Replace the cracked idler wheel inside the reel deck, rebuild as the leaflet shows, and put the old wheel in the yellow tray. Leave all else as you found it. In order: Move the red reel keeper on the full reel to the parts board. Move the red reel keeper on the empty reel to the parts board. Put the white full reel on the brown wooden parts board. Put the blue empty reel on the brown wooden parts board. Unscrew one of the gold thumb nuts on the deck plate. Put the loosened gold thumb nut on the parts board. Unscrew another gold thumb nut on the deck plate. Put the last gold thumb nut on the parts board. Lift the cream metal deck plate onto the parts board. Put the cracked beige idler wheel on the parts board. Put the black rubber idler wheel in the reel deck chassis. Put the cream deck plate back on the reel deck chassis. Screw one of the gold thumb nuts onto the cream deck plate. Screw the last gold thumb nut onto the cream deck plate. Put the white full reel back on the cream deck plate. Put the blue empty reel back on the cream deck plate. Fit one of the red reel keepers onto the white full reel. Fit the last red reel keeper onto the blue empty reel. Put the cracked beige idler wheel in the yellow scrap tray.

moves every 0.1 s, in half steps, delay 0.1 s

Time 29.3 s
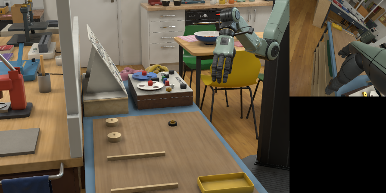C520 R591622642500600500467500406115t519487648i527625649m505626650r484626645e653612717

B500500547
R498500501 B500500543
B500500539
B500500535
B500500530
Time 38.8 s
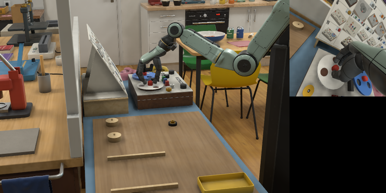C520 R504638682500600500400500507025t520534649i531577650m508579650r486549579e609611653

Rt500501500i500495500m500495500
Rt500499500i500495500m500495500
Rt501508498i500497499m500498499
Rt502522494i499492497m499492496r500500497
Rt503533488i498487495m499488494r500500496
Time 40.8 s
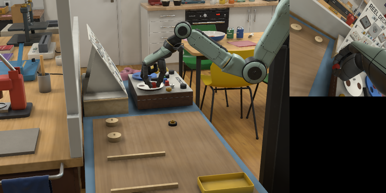C520 R509632644500600500400500505012t519540648i532570650m508572649r486551568e615616639

R511538409500498500500
R506544412
R496548425498496501500
R471550472
R449554522
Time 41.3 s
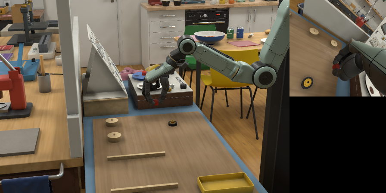C520 R508645625500600501400500503012t519540648i532570650m508572649r487551568e619618632

R454556535
R471554525
R488544511
R498532504t504523492i497488496m499490496
R502518503t501508498i499496499m500496499
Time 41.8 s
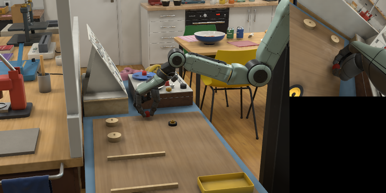C520 R501658629500600500400500502012t519540648i532571650m508572649r486551568e616617634

R500506503500500500500t500499500i500500499m500501500
Ri500500499
Ri500501500
Rt500500499m500501499
Rt500498500i500503500m500503500
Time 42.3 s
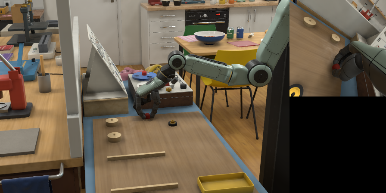C520 R501659630500600500400500502017t519537648i532573650m508574649r487551568e616617634

Rt500494500i499508500m500507500r500499503
Rt500490501i499512500m500511501r500498507
Rt500492500i499509500r500497508
Rt500496500m500504500r500499507
Rr500500505
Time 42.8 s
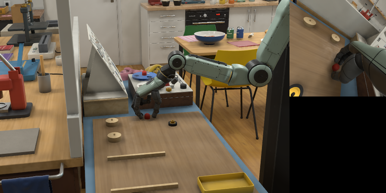C520 R501659630500600500400500502038t519528648i531585650m508585650r487548576e616617634

Rr500500503
R500502500
R500504500
hold
hold
R500486500r500500501
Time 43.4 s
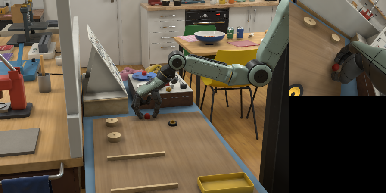C520 R501659630500600500400500502038t519528648i531585650m508585649r487548579e616617634

R503464498t500501500i500499500m500499500
R516444488t501503500i499499500r500500499
R530436477t501512498i499494499m500495499r500500497
R546434478500502500500t500501500i499500500m500500501r500500501
R551438491500504500500t500497501i500501501m500501501r500500501
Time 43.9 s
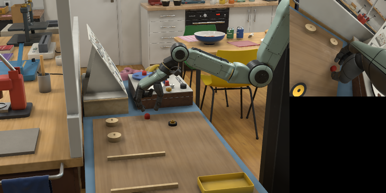C520 R505646627499600500400499503028t520534648i530582649m508582649r487548578e618618633

R528446534500504497500
R501454577500504497500
R487460598499504498500
R485464602499504498500
R488472602
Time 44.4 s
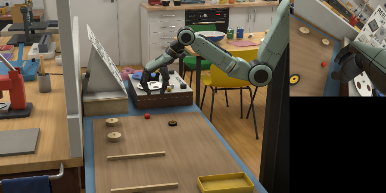C520 R509633643499600499400499507036t520529649i530584650m508584650r487548579e614616639

R488482602502504499500
R486492604502506499500
R484498605
R484500605501504502500
R486500607501504502500
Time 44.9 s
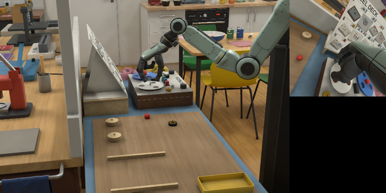C520 R505630672500600499401500510036t520529649i530584650m508584650r487548579e607611651

R487500605500504500500
R486500604501506502500
R486500604
R486500604503504500500
R486500604501504502500
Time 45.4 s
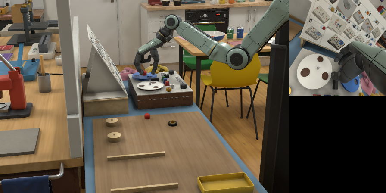C520 R501630701500600499401500514036t520529649i530584650m508584650r487548579e600603665

R487498598501504502500
R489498581501504502500
R492500559501504502500
R496500531
hold
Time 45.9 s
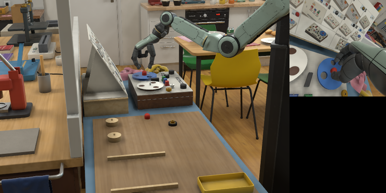C520 R497630724500600499402500517036t520529649i530584650m508584650r487548579e596595676

hold
hold
R500518500
R500534500t500503500i500497500m500498500
R502538499t500506500i500493500m500494500
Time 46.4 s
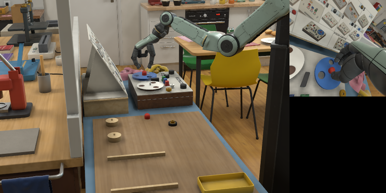C520 R497633724500600500402500517035t520529649i530584650m508584650r487548579e596596675

R499532498t500509500i500490500m500491500
R500520497t500511500m500490500
R502508499t500505500i500493500m500494500
Rt500502499i500498499m500499499
Rt501513496i499493498m499495497r500500499
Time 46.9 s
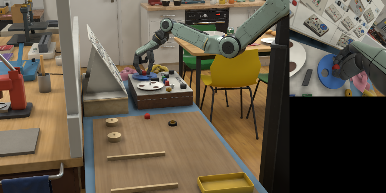C520 R497638723500600500402500517018t520537650i531573651m508574651r487548579e597596674

Rt502525491i498488496m499489495r500500496
Rt503533486i498484494m499485493
Rt503532487r500500496
R498494501t503532487i497485494m499486494r500500497
R497490500r500500497
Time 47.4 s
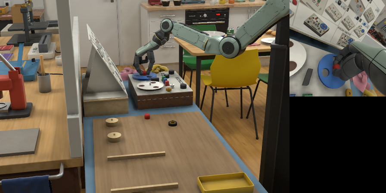C520 R498639723500600500402500517013t520540648i531571650m508572649r487549575e597597674

R497486500r500501497
R498482501
R498480501i498485494r500501497
R499480496
R504482472t503531488m500485493r500501497
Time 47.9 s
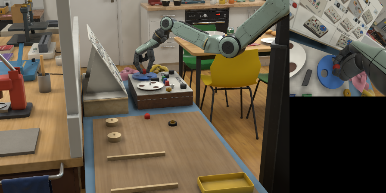C520 R497635723500600500402500518012t520540648i531571650m507572649r487550570e597596674

R512482443500498500500
R517488419
R518496405499496498500t503530488r500501499
R520500401
R520500401499496498500
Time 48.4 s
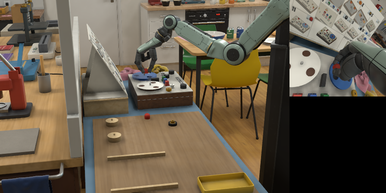C520 R501632704499600500401499515012t520541648i532571650m507572649r487551567e603606663

R520502401
R520502401499498498500
R519500400499496498500
R519500400
R520502401499496498500
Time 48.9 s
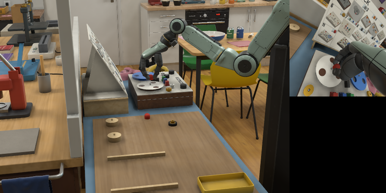C520 R507632677499600500401499513012t519541648i532571650m507572649r487551567e611613649

R519502403
R519508403499496498500
R518518405i496484494
R518534411500498500500
R517548417500498500500
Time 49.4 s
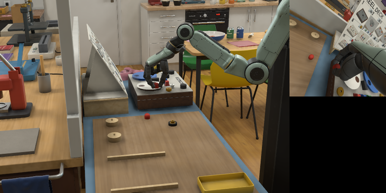C520 R512635650500600500401500510012t519541648i531571650m507572649r487551567e620618639

R515562423497496500500
R512568433
R509568456
R506564478
R501550492
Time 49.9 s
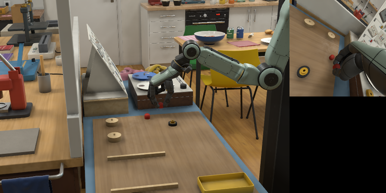C520 R516653633500600500400500508012t519541648i531571650m507572649r487551567e629621634

R502534499t502523492i498487495m500489495
R501516502t501508498i499496499m500496499
R500504500t500499500i500501500m500501500
R500500500
Ri500501500
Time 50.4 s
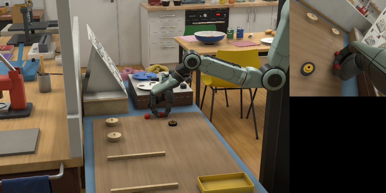C520 R516659632500600499400500508016t519539648i531573650m507574650r487551567e630621634

Rt500500499m500501500
Rt500498500i499502500m500503500
Rt500494500i499507500m500507500r500499504
Rt500490500i499512499m501511500r500499506
Ri500509499m501508500r500499506
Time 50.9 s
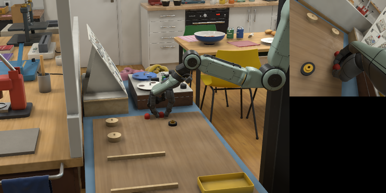C520 R516659632500600499400500508025t519534648i530578650m507579650r487551570e630621634

Rt500495500i501504500r500499506
Rr500499506
Rr500499505
Rr500499503
hold
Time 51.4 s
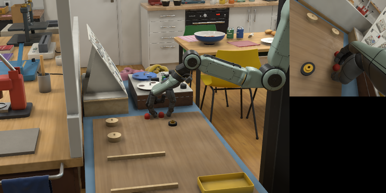C520 R516659632500600499400500508039t519527648i531585650m508585650r487549579e630621634

hold
R500476500t501496500i500505500m500504500
R500454500
R500448500
R502456499
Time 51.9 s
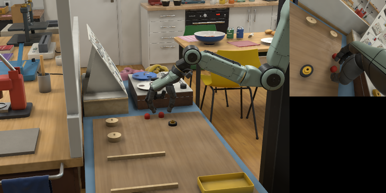C520 R516651632500600499400500508046t520524648i531589650m508589650r487548580e628621634

R500474500
hold
hold
R500500500
hold
Rt499492502i500511500m500504500r500500501
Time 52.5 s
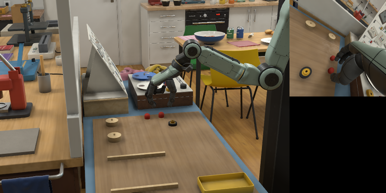C520 R516648632500600499400500508047t520523648i531589650m508589650r487548580e627621634

Rt498470501i499533495m500522499r499501515
Rt500449489i497549486m499543491r497529547
Rt500448479i496550478m498550484r495582549
Rt501463477m497540481r498601523
Rt500483487i499516489
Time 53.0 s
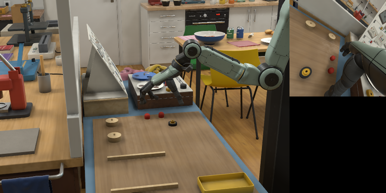C520 R516648632500600499400500508115t517464634i527650630m506644635r482623636e627621634

Rm499511492r502526491
Rt501498497m500505496r501510494
R502498496t500501500i500498502m500499502r500501501
R511490474500498500500t500505503i500494506m500493507r500497505
R519478453500494500500t500508508i500491508m500490509r500491509
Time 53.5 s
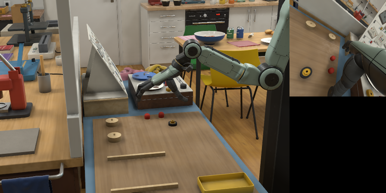C520 R517647630500600499400500508115t519458627i527653629m505652631r484652627e628621633

R528460444502490499500t500511509i500489509m500495504r500494505
R527448457502486499500t500505505i500494505m500495504r500494504
R507450512500486500500t500503503i500496504m500496504
R486458571499488498500t500501501
R476470601498490497500t500502501m500498501
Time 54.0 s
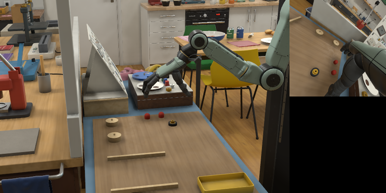C520 R521636626500600501400500498115t520467636i527643638m505643639r484643634e627621632

R474480608499490498500t500502501i500499500
R474488605500490500500t500499499i500498500m500499500
R476494604502492499500t500506503i500494502m500497501
R474498605502492499500t500501500i500501500m500501500
R473500606500490500500m500501500
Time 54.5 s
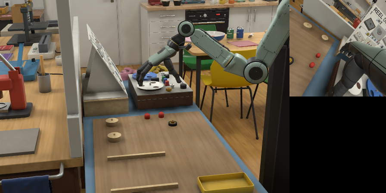C520 R513632658501600500401501487115t520472639i527639640m505641640r484643634e614615646

R474500605500490500500
R477502598501492502500
R485512572501494502500
R491520544
R496514521503500500500
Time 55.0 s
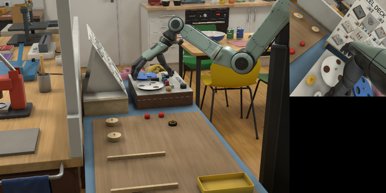C520 R507635681502600499402501480115t519471637i527642639m505642639r484643634e606609657

hold
hold
hold
R499520498
R499538498
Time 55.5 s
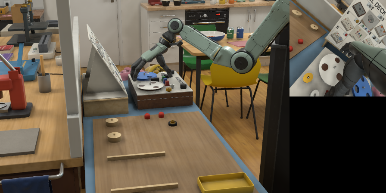C520 R507637682501600500402501480115t519471637i527642639m505642639r484643634e607610657

R502538499
R500530500
R500518500
R500508500
hold
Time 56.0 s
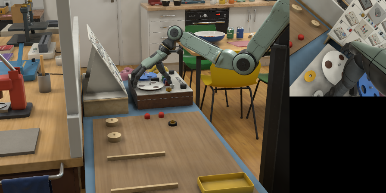C520 R507644682501600500402501480115t519471637i527642639m505642639r484643634e609611656

hold
Rt500502501i500497502m500498501r500499501
Rt500505504i500494505m500495504r500496504
Rt500508505i500491506m500492506r500492506
Rt500510507i500489507m500490507r500490507
Rt500507504i500489506m500489506r500489506
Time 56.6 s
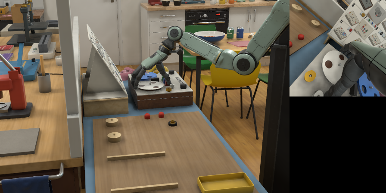C520 R507644681501600501402501480115t519477642i527635644m505636644r484637639e609611656

Ri500499500m500488505r500489505
Rt500503502i500500499m500497501r500489503
Rt500506502i500501498m500500499r500491501
Rt500508503i500501498r500499500
Rt500508502i500501498
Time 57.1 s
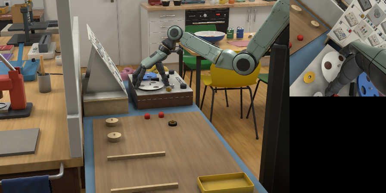C520 R506643681500600501402500480115t519484646i528632646m505630648r484623645e609611656

Rt500504501i500499499r500499501
Rt500514503i499485505m500494501r500495501
Rt501528505i499476507m500489502r500493502
R506504501t501541504i499471508m501486502r500492502
hold
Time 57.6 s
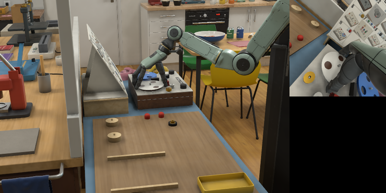C520 R506643681500600500402500480115t519489648i528629648m504629648r483623646e608611656

Ri498474506r501494501
hold
hold
hold
R506504501t499530504i498480506m501490502r501495501
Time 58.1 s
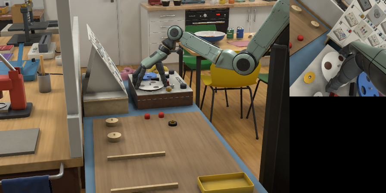C520 R506643681500600500402500480115t521491649i528630647m504629648r483623646e609611656

R506502501t499510502i499493502m500497500r500498500
R505502504t500499500i501500500m500500499r500500501
Ri500500499r500500501
Rt500499500i500499500m500500499r500500501
Rt500499500i499499500r500501500
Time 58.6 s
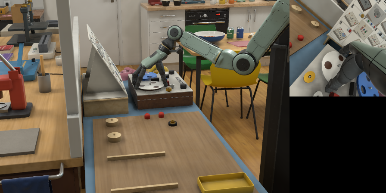C520 R507643681501600500402501480115t521490648i529632646m504632647r483626646e609611656

Rt500497499i500501499m500502498r500502499
Rt499492496i499504497m500506496r500506496
Rt499487494i499506495m501510493r500510493
Rt500486492i499509492m501511492r501510493
Rt498488493m501509493r501511493
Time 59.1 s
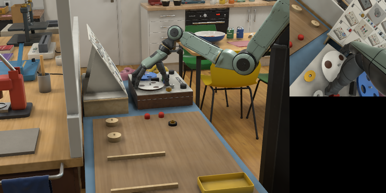C520 R507643682501600501402501480115t520479644i528638642m505640640r483634640e609611656

R499502498t499493495i500503497m500504497
R499504498i500500501m500500501
Rt500504502i500498502m500496503r500496503
Rt500509505i500495504m500493505r500491506
Rt500511507i500492506m500491507r500489507
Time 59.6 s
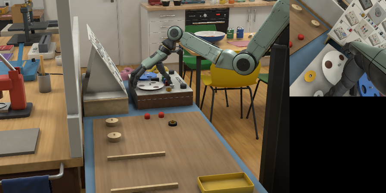C520 R507644681501600501402501480115t519473639i527641639m505644638r484640637e609611656

Rt500507504i500490507m500490507r500489507
Ri500489507m500489507r500489505
Ri500489506m500489506r500489502
Rt500503502i500499500m500488504r500495501
R506504501t500506503i500500498m500501498r500501500
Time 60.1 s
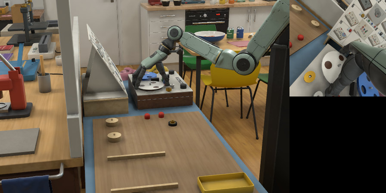C520 R506643681501600501402501480115t519482645i528631647m505630648r484623645e608611656

Rt500509504m500503498
Rt501506502
hold
Rt500504501i499501500
Rt500501500
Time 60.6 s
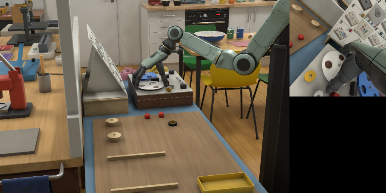C520 R507643681501600501402501480115t519491648i527634644m505633646r484626645e609611656

hold
Rt500501500i500496501m500497500r500501500
Rt500517503i500488503m500492501r500498501
Rt501532504i499481505m500488502r500496501
Rt501528504i499484505m500490502r500497500
R500498500t499509501i499494501m501498499r500505497
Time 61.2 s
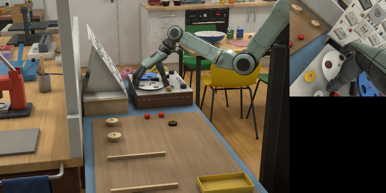C520 R507643681501600501402501480115t520494649i528632644m504632646r483626645e609611656

R500496500t502487494i499505496m501507495r500512493
Rt501477489i500509494m501510493r501510494
Rt501475487i500510494m500510494r500511493
Rt499486493i500506497m500505498r500507495
Rt499497497r500505497
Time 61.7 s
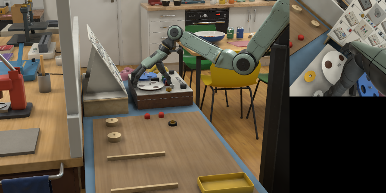C520 R507643682501600501402501480115t521471638i527642638m505643639r484641636e608611656

Rt499499499
hold
hold
R500502500
R499504498i500499500
R499504498
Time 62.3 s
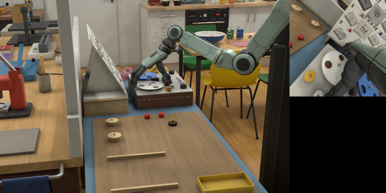C520 R507643682501600501402501480115t519470637i527642638m505643639r484643635e608611656

R500504500
hold
hold
Rt500501500m500497501r500498501
Rt500505503i500497503m500494504r500495504
Rt501508505i500493505m500491506r500492506
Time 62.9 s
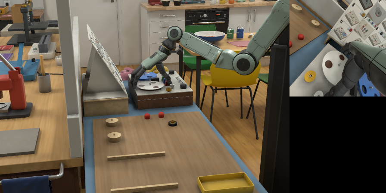C520 R507644681501600501402501480115t519471637i527641638m505641640r484642635e609611656

Rt501510507i500490507m500490507r500490507
Rt500508505i500489507m500489506r500489506
Ri500489507m500487505r500489505
Rt500504502i500500499m500486503r500489503
Rt500506503i500502498m500499500r500495501
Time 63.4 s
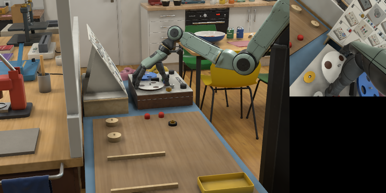C520 R506643681500600501402500480115t519483645i527631647m505630648r484626645e609611656

Rt500508503r500496500
Rt500505501i500501500m500499500r500502500
Rt500505500i500495502m500495501
Rt501518502i499487504m500490502
Rt501533503i499480506m500485503r500494501
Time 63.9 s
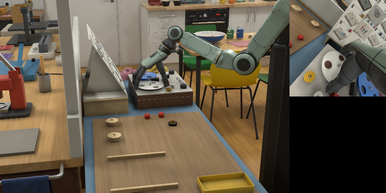C520 R506643681500600501402500480115t519491648i527631645m505631648r484625645e609611656

Rt501535502i499479505m500484502
Rt501538503i499475507m501478502
Rt501540503i499473507r501495501
Ri499473507
Rt501541503i499474507m501481502
